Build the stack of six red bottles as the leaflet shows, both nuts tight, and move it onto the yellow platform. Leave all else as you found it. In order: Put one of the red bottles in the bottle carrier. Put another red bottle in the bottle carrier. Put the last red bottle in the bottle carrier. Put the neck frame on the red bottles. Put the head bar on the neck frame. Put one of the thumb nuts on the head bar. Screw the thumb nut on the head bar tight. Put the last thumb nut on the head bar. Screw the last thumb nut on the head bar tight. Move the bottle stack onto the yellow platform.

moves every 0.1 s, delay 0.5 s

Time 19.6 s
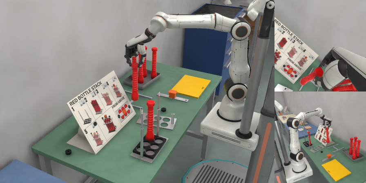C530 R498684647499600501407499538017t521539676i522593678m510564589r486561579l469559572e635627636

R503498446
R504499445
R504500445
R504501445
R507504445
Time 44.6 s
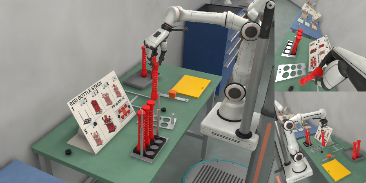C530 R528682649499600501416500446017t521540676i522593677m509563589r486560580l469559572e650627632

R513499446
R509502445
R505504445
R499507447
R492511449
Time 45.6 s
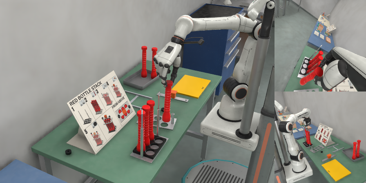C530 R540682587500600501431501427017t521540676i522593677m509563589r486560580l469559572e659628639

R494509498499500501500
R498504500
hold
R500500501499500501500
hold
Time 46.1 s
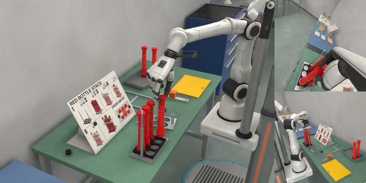C530 R531691571501600501431501427017t521540676i522593677m509563589r486560580l469559572e645627636

hold
R501499501
hold
hold
R501499502
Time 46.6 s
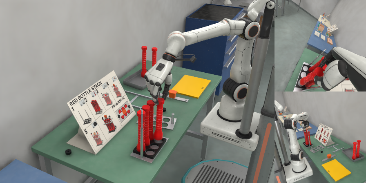C530 R529695569500600500432500427017t521540676i522593677m509563589r486560580l469559572e644627635

hold
hold
hold
hold
R502504503500500499500
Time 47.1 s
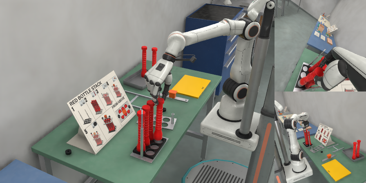C530 R529695569500600500432500427017t521540676i522593677m509563589r486560580l469559572e644627635

R504509504499500499500
R504513504
R502513502
R501511501
R501507500
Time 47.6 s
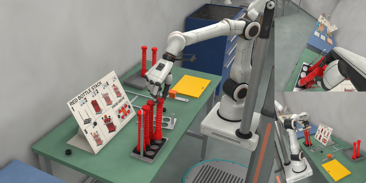C530 R529695570500600500432500427017t521540676i522593677m509563589r486560580l469559572e645627635

R501503501
R501500501
hold
hold
Rt502516496i502485496m500501500
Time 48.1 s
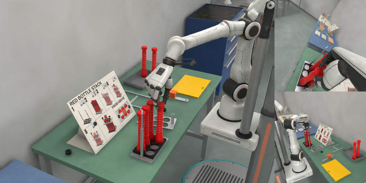C530 R530702571501600499432500427017t521540676i522593677m509563589r486560580l469559572e645627636

R501498501t501505499i501495499m500501500
R501497501t500499500i500501500m500499500
R501496501t500499500i500501500m500499500
R501491503t500498500i500502500
R500483506500501500500t500498500i500502500
R499475517500502500500t500494500i500506500m500500503r500499502l500499502
R498472529500504499500t500493500i500507500m500499508r500496504
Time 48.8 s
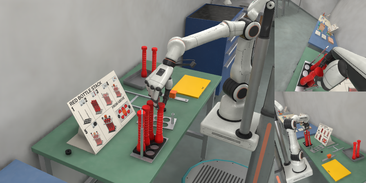C530 R530702571501600499432500427017t522539676i522593677m509564589r486560580l469559572e645627636

R498475541500505499500t500494500m500500510r500498508l501497507
R498483548500505500500m500500509r500499506l501498505
R498489553501505500500t500498500m500500508r500500504l501497505
R498493554501506499500i500501500r500500503l501498504
R497495556501507499500r500500503
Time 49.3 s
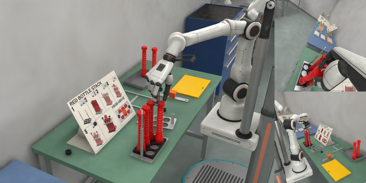C530 R530696574500600499431499428023t522536676i522597678m509563590r486560580l469559572e647627636

R497496556501507500500m500500502r500500503
R498497556502507500500r500500503l500500502
R500498555502507499500r499500503l500501502
R499499555502508499500
R499499555502508499500l500501501
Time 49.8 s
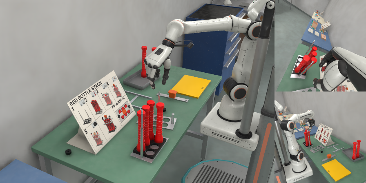C530 R528687599500600498424499436031t521530676i522603678m509562603r486557588l470555580e653627636

R501499555501508499500r500500501l500501501
R503499556501508500500
R503499556502509500500
R503500555502509499500
R502502555502508499500
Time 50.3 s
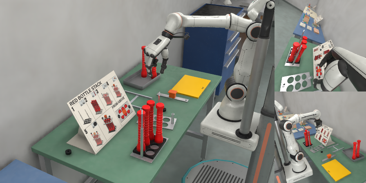C530 R527685629500600498415499447032t521529676i522604678m509562605r486557593l470555584e654627633

R501503556501508500500
R500504556501508500500
R501506555502507499500
R503506555502507499500
R503506557501507500500
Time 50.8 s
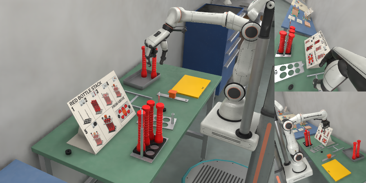C530 R528684658500600498408499460032t521529676i522604678m509562605r486557594l470556585e649627632

R503506556501507500500
R502505555502506500500
R503505555502506500500
R503506554501505500500
R504506554501504500500
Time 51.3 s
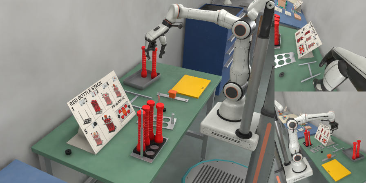C530 R528687688500600499404500474032t521529676i522604678m509562605r486557594l470556585e640627638

R504505554501504500500
R504505554
R504506552
R504506548
R504505544
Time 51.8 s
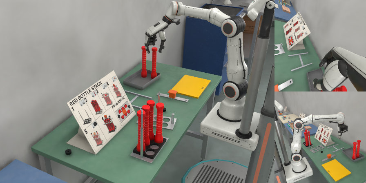C530 R529689718500600499401500484032t521529676i522604678m509562605r486557594l470556585e629629651

R503505535
R502505527
R501505517
R502504509
R502502504
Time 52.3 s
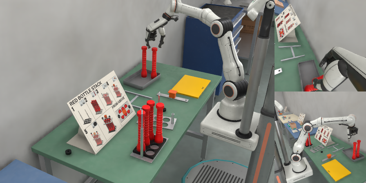C530 R531692747500600499401500488032t521529676i522604678m509562605r486557594l470556585e620637671

hold
R500499499501500500500
hold
hold
R500505498
